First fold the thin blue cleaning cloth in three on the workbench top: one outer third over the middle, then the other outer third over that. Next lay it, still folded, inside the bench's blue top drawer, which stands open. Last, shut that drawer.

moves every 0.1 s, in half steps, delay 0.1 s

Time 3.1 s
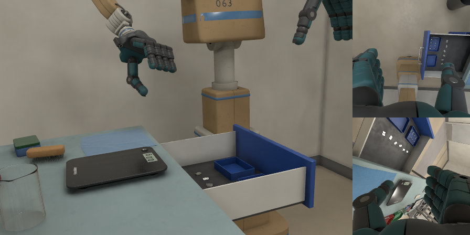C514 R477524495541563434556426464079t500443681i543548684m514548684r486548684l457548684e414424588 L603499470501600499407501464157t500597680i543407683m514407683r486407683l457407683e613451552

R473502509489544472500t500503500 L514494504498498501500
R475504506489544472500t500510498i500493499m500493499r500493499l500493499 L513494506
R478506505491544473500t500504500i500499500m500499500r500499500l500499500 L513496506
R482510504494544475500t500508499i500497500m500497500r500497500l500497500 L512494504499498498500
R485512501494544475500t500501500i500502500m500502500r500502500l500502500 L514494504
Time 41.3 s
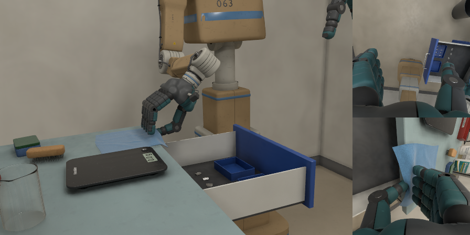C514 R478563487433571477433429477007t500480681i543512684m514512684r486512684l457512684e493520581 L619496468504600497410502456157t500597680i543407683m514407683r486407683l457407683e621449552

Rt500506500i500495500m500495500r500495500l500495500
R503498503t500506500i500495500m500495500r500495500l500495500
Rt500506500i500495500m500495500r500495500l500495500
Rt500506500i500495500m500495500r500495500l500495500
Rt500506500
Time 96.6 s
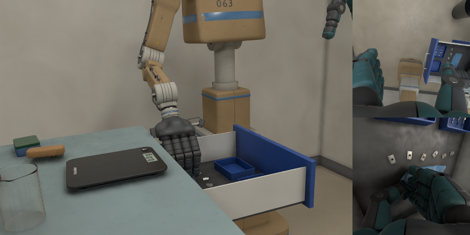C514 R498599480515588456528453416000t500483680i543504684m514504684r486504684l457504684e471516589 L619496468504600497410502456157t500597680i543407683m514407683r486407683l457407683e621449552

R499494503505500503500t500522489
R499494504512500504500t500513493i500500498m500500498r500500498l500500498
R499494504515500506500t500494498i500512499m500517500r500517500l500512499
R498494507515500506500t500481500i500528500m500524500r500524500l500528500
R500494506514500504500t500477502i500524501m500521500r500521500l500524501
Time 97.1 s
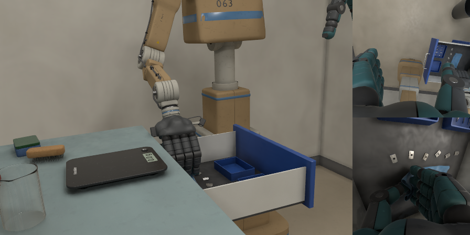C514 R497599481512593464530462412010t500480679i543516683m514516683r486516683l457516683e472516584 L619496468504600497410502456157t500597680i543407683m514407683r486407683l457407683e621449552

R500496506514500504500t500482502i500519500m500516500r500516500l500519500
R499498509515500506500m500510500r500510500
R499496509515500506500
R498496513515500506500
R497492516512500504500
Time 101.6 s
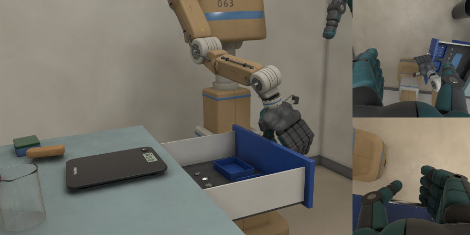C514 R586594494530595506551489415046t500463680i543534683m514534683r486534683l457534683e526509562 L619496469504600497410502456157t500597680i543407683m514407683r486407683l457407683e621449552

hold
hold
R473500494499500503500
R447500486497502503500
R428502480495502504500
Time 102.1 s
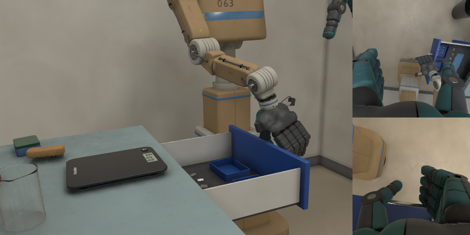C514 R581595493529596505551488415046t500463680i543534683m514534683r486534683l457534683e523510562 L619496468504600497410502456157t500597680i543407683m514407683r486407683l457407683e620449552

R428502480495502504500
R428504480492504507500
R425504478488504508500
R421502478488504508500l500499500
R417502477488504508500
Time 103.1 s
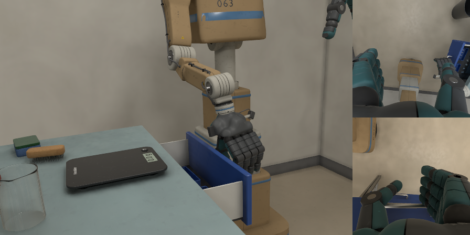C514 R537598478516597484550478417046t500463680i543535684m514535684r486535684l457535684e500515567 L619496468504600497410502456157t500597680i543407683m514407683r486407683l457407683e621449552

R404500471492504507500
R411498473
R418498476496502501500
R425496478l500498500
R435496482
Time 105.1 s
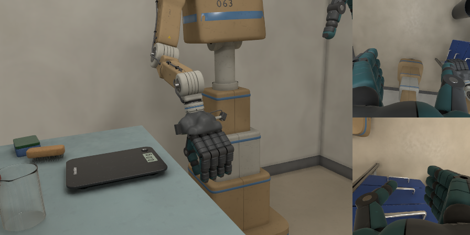C514 R519592472513597479550475417079t500447681i543551684m514551684r486551684l457551684e488514566 L619496468504600497410502456157t500597680i543407683m514407683r486407683l457407683e621449552

R561458524
R540472514
R515488506
hold
R499496503500500500500
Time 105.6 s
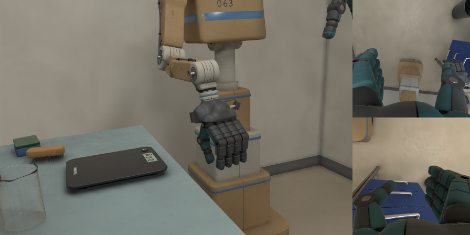C514 R528587475513597479550476417081t500445681i543552684m514552684r486552684l457552684e493515569 L619496468504600497410502456157t500597680i543407683m514407683r486407683l457407683e621449552

hold
hold
hold
hold
hold
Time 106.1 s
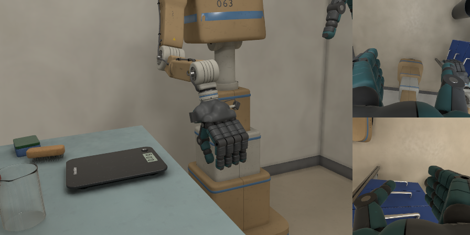C514 R528587475513597479550476417081t500445681i543552684m514552684r486552684l457552684e493515569 L619496468504600497410502456157t500597680i543407683m514407683r486407683l457407683e621449552

hold
hold
hold
hold
hold
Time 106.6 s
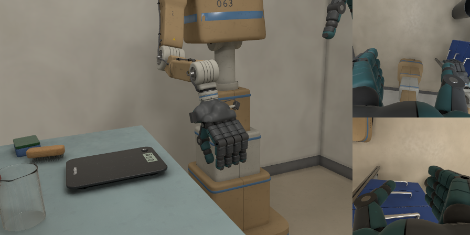C514 R528587475513597479550476417081t500445681i543552684m514552684r486552684l457552684e493515569 L619496468504600497410502456157t500597680i543407683m514407683r486407683l457407683e621449552

hold
hold
hold
hold
hold
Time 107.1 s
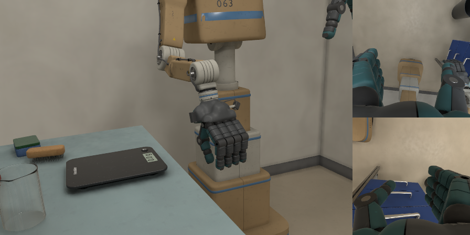C514 R528587475513597479550476417081t500445681i543552684m514552684r486552684l457552684e493515569 L619496468504600497410502456157t500597680i543407683m514407683r486407683l457407683e621449552

done
